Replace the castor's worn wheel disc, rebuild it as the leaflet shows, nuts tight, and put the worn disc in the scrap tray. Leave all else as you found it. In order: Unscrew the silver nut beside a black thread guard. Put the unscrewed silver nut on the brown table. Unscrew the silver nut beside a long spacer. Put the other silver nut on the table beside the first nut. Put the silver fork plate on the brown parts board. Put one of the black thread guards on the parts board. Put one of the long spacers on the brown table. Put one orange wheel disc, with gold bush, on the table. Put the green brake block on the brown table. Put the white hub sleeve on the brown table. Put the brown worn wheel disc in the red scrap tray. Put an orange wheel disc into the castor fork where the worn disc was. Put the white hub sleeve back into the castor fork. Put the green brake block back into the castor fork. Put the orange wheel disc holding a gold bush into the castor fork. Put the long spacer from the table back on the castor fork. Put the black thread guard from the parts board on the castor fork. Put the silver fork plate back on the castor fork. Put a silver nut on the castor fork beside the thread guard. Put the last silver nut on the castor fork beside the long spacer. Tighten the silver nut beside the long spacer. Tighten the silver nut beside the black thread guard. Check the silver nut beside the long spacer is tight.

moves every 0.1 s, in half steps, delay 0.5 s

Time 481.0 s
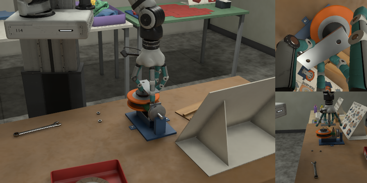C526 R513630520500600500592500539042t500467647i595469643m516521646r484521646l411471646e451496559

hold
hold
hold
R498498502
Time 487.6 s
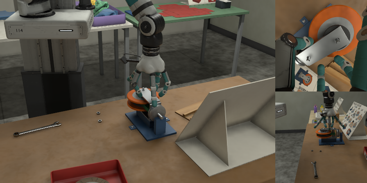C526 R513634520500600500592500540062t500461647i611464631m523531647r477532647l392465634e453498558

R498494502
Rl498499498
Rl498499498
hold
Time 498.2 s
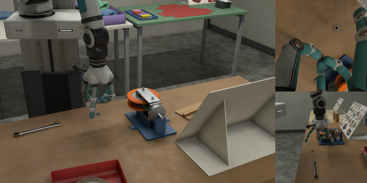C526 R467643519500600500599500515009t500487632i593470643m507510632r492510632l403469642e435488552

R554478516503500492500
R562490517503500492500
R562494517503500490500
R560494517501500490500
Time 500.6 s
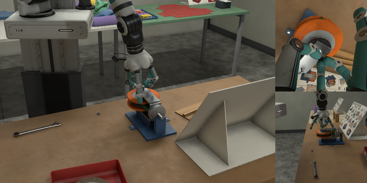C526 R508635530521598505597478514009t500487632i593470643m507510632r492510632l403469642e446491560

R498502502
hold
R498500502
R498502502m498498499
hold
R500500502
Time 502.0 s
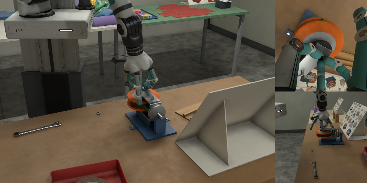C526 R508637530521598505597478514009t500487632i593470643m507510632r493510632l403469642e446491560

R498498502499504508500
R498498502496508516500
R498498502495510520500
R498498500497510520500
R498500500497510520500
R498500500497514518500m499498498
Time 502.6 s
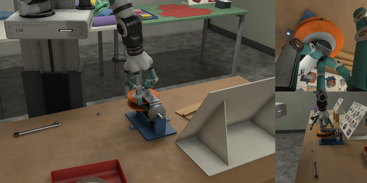C526 R508637530519598504597480513009t500487632i593470643m507510632r493510632l403469642e447491560

R498498502499528510500t500502499i501499500r501498499l495498496
R496498501499546504500r501498499
R496498501500568500500i502499499m499499498r501499499
R496498501500588500500m498498498l494498496
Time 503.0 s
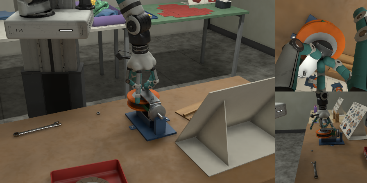C526 R507637530505600501600495506009t500488632i593470643m507510633r493510632l403469642e450494562

R498498502500598500500r501498499
R498500502500600500500m496498498
R498500502500600500500i499500500l498499499
R498500502500600500500t500502498r502498498
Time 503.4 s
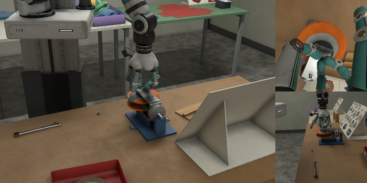C526 R507637530500600500596500473009t500488632i595469643m508510633r493510632l402468641e451494562

R498500502500600500500i498501501
R498500502498600498500l502501501
R500500502498600498500
R500498502500600500500l503501502
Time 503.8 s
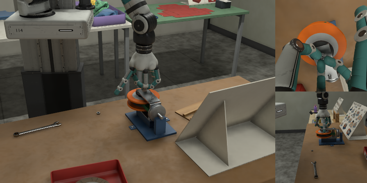C526 R507637530500600500554500416009t500488632i595469642m508510633r493510632l397467638e452495562

R498498502500600500500m498498498l504501503
R498498502500596500500
R498500502500578498500
R498500502500556498500l499500499
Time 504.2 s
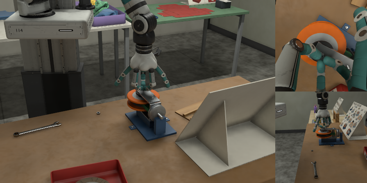C526 R507637530500600499482499402009t500488632i594470643m507510632r493510632l399467639e452494562

R498500502500532500500
hold
Rm497499499l502501501
hold
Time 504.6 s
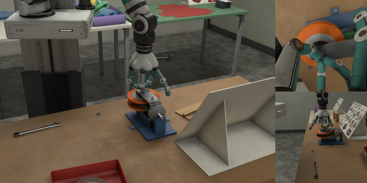C526 R507637530500600500424500435009t500487632i593470643m508510632r493510632l403468642e452495562

Rt500502499m498499499
Rt500501500m499500500r500499500l499500500
Rt500499500m501500500r500501500l498499499
Rm501501500
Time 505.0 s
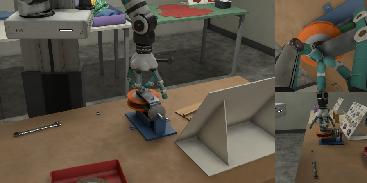C526 R507637530500600500416500446009t500487632i593470643m508510632r493510632l404469642e452495562

Rt500498500r499501500
R498498502t500498500m501502500r499502500
Rt500497500m502503500r498503500
Rt500495500i506498496m503505500r496505500l495498496
Ri512496492m503504500l491497493
Rt500497501i513496491r497503501l490497492
Rt500498501i510497493l491497493
Ri507498494l493498495
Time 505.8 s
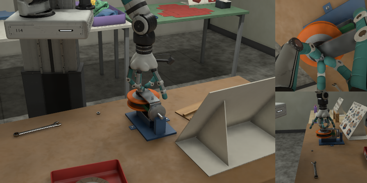C526 R507637530500600500416500446013t500485632i593470643m509512632r492512632l402468641e452495562

Ri506498495
Rl499500499
Rl498500498
hold
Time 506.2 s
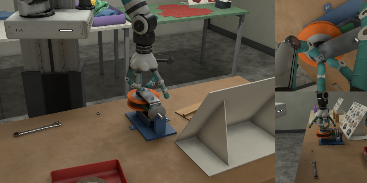C526 R507637530500600500416500446023t500481632i605466635m512516632r489516632l393465634e452495562

Rl497499497
hold
R498496502
R498494502
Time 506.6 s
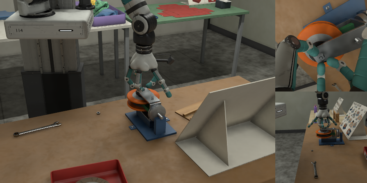C526 R507637530500600500416500446024t500480633i612464629m512516632r488517633l389464631e452495562

R498492502
R498488502
R498482502
R498478502
R495476503500498500500
R493476503500496500500
R487474504500494500500
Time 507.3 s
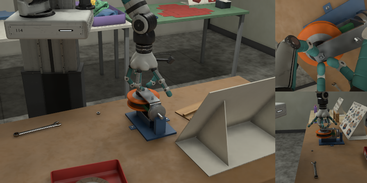C526 R507636530500600500416500446024t500480633i612464629m512516632r488517633l388464630e451494562

R481474503500490500500
R473478506500484500500
R467484507500480500500
R461492505500474500500
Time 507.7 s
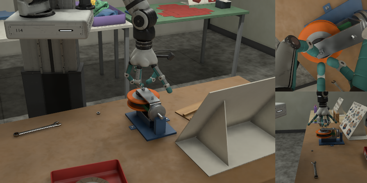C526 R507632530500600500416500445024t500480633i612464629m512516632r488517633l388464630e449491564

R461498503500470500500
R461498503500468500500
R461498505500466500500
R461496507500464500500
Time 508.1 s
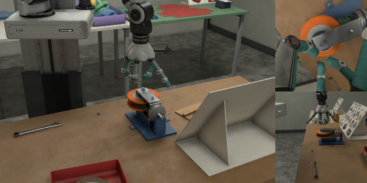C526 R503627531500600500422500438024t500480633i612464629m512516632r488517633l388464630e444487565

R461496507500464500500
R461498507500464500500
R461500507500464500500
R461500507500464502500
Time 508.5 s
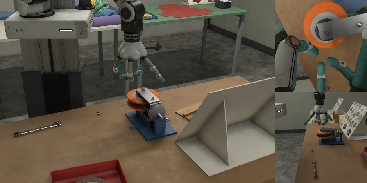C526 R495627531500600500438500422024t500480633i612464629m512516632r488517633l388464630e440484566

R461498507500464502500
R463498505500464500500
R461500505500464500500
R461500505500464500500
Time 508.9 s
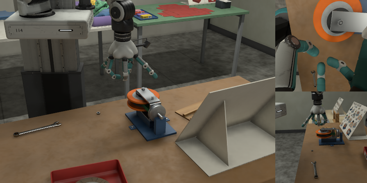C526 R487627532501600500461500408024t500480633i612464629m512516632r488517633l388464630e436481567

R461500505500464500500
R461500505500464500500
R461500505500464500500
R463504505500464500500
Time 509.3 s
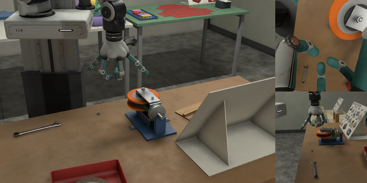C526 R479627533500600500488500401024t500480633i612464629m512516632r488517633l388464630e432479567

R465510503498464500500
R473518502498464500500
R480526501500464502500
R486532502500464502500
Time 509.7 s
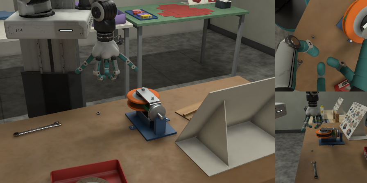C526 R471627534500600500515500401024t500480633i612464629m512516632r488517633l388464630e428477568

R492534503500464500500
R495536503500464500500
R496536501500464500500
R498536502500464500500
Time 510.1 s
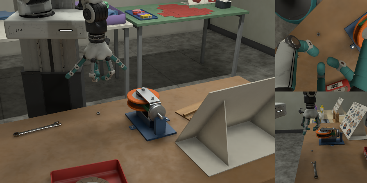C526 R465630534501600500541499409024t500480633i612464629m512516632r488517633l388464630e429478566

R498536500500466500500
R498536500500466500500
R498534500500466498500
R498534502498470498500
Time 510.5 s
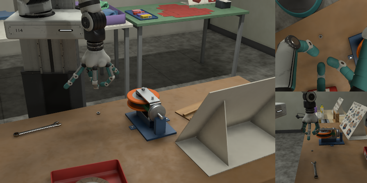C526 R463638535500600500565500424024t500480633i612464629m512516632r488517633l388464630e434483561

R498534502498474500500
R498532502500478500500
R498530502500482500500
R498528502500486500500
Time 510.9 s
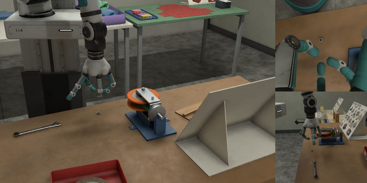C526 R463646534500600500582500443024t500480633i612464629m512516632r488517633l388464630e439488556

R500524502500490500500
R500520500
R498516500
R496512499
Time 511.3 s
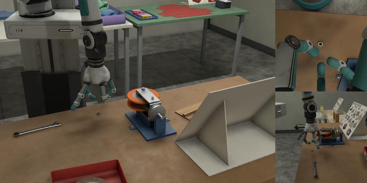C526 R463654534500600500591500459024t500480633i612464629m512516632r488517633l388464630e443494552

R498508502
R498506502
R497504504
hold
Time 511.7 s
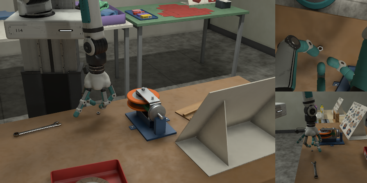C526 R463659534500600500594500465024t500480633i612464629m512516632r488517633l388464630e446498549

hold
hold
R498500502
R496504501
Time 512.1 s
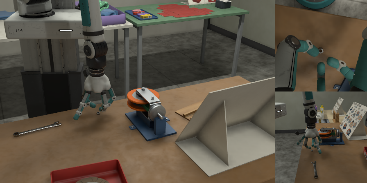C526 R463661534500600500594500465024t500480633i612464629m512516632r488517633l388464630e447499549

R496508501
R500510500498498498500
R500510500
R498510502500500500500
R498510502
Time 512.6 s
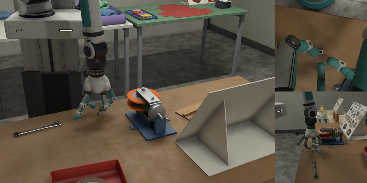C526 R463662534500600500594500465024t500480633i612464629m512516632r488517633l388464630e447500548

R498508502
R498506502
R498504502
R497506504
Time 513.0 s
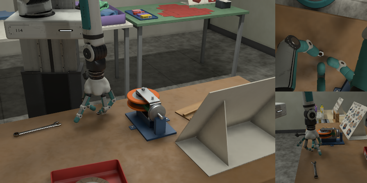C526 R463665534500600500594500466024t500480633i612464629m512516632r488517633l388464630e448502547

R498506502
R498504502
R500502502
hold
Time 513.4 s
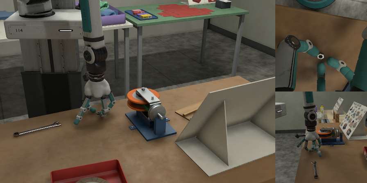C526 R463666534500600500594500465024t500480633i612464629m512516632r488517633l388464630e449503546

R498502502
R498498502
Rm500501501
hold
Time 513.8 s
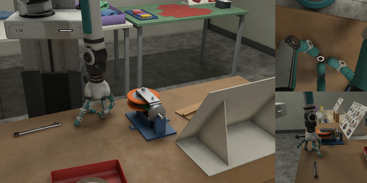C526 R463668534500600500594500465024t500480632i612464629m512516632r488516632l388464630e450505546

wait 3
Rt500503500m498497500r502497500l499499499
R498500500t500505500m497496500r503496500
Rt500505500m497496500r503496500
Rt500505500m497496500r503496500
Rt500505500m497496500r503496500
Rt500505500m497496500r503496500
Rt500500499m500500499r500499499
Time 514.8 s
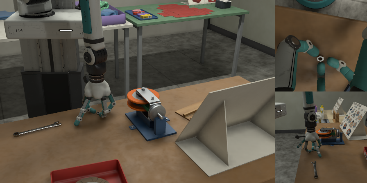C526 R463668534500600500594500465021t500481633i612464629m511515633r489515633l388464630e450505546

Rt500502498i497501502m499498498r501498498l501501501
Rt500503497i494502505m498498497r502498497l505502504
Ri494502505l507502506
Ri494502504l506502505
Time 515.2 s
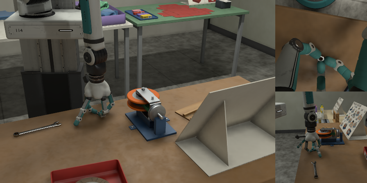C526 R463668534500600500594500465010t500487633i612464629m508511633r492511633l388463630e450504546

R498498502i494502505l506502505
R500492502i494502504l506502505
R500488502
R500484502i494502504m499498499l505502504
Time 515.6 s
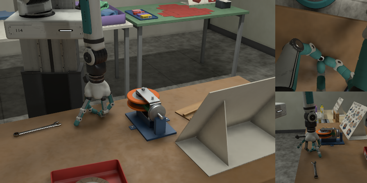C526 R463668534500600500594500465010t500487632i608465633m508510632r492511632l391465633e450505546

R498480502l502501501
R498478502
R498480502i496501503l501500501
R498480502r501497499l504501502
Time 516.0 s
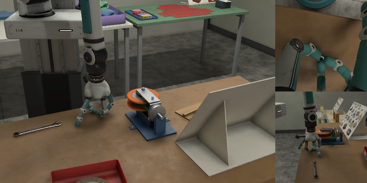C526 R463667534500600500594500465009t500488632i601467638m507510632r492511632l395466636e449504546

R498484502
Rl501500501
Rm498498499l503501502
Rl502501501
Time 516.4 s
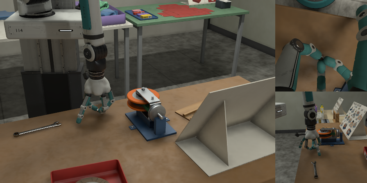C526 R463663534500600500594500465009t500488632i597469641m508510632r493511632l399467639e447500548

Rl499500499
R496496501i500500499l500500499
R496492501l502500501
R496486501
